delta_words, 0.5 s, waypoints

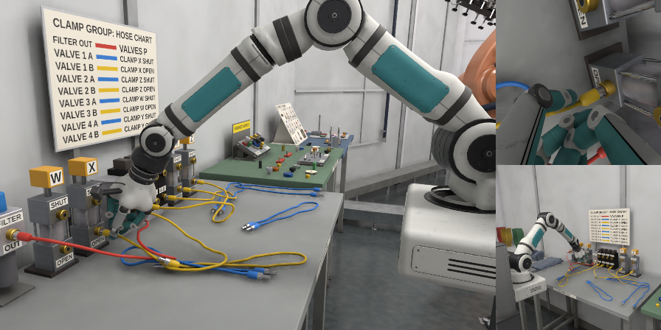R -298 333 805, -46 88 14, 2 -14 99, 23, tips 0 -16 147, -20 7 93, 16 21 147, -9 13 147, 12 4 124. Base. Camera 393, 0 22 98, 100 -1 0

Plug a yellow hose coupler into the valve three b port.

R right 29 up 58 near 10 close 1t500500500i500500501m500500500r500500500l500500500 B500500500
